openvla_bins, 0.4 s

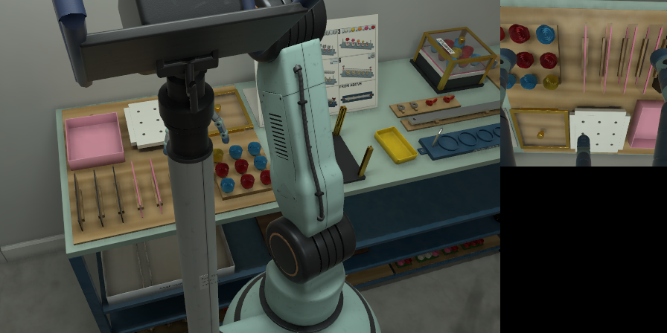R -140 -81 1139, -4 71 70, -98 -16 10, 142, tips 0 -82 147, 71 41 147, -71 41 147. Base. Camera 1030, 7 -65 -75

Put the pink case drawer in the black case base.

128 128 128 128 128 128 255 128 128 128 128 128 128 128 128 128 130 138 128
